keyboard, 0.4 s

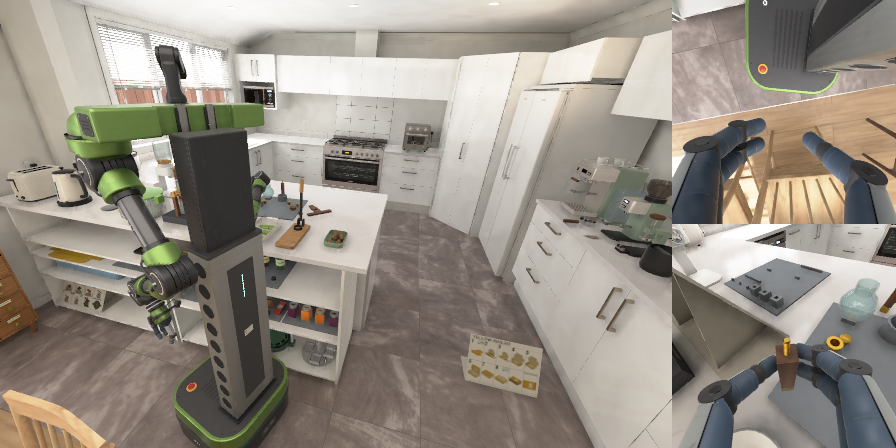R -559 623 1713, -38 57 72, 88 0 47, 13, tips 0 -13 144, 12 18 146, -12 18 146. L -630 913 801, 0 100 0, 86 0 -51, 40, tips 0 29 145, 12 -28 146, -12 -28 146. Base. Camera 1675, 2 44 90, 100 -4 0

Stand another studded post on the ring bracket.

R> a44 r47 s65 e12 l1 x13 thumb 0 -1 1 index 0 -1 0 middle 0 -1 -1 L> s1
